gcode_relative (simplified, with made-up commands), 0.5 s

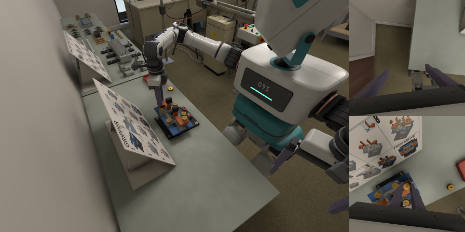R 448 -305 111, 0 0 -100, -63 -78 0, 23. L 346 293 207, 0 0 -100, 23 -97 0, 128. Base. Camera 684 266 651, -32 -60 -73, -85 52 -5

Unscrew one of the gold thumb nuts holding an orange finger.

T1 G91 G1 X-0.2 Y-0.3 Z0.4 A0.1 B0.0 C58.7 S0.0
